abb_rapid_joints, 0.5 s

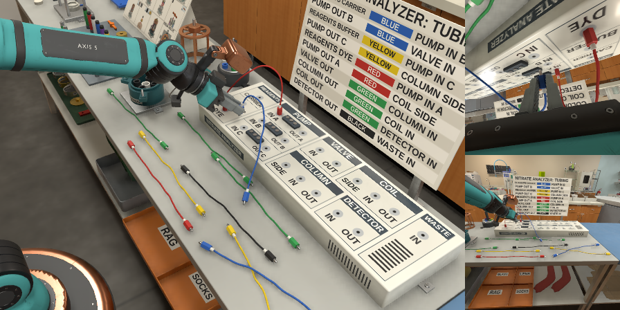R joints 5 -7 119 -43 27 56, 710 -125 120, 67 -37 -65, 49 87 0, 14. Camera 105 -848 769, 48 59 -65, 78 -63 0
MoveAbsJ [4.8,-6.6,119.2,-43.3,27.0,56.3], vmax, fine, tool0;
g_MoveTo 13.6;

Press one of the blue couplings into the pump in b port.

MoveAbsJ [7.5,-2.1,120.6,-87.9,12.8,94.9], vmax, fine, tool0;
g_MoveTo 0.0;
